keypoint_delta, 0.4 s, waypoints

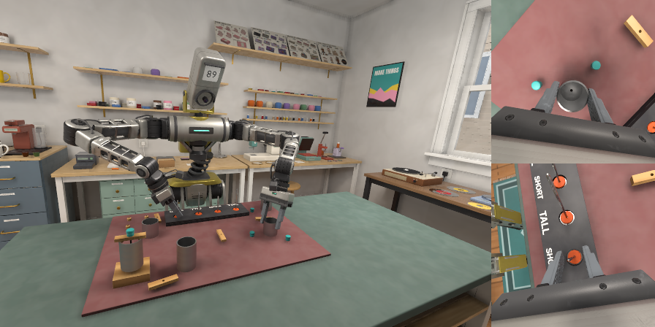R -237 387 803, 46 87 19, 39 0 -92, 35. L 110 379 738, -19 95 -24, -79 0 61, 51. Base. Camera 1269, 1 22 98, 100 -6 0

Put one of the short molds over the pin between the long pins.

R498438496500501500500501500 L496430503505500497496500504
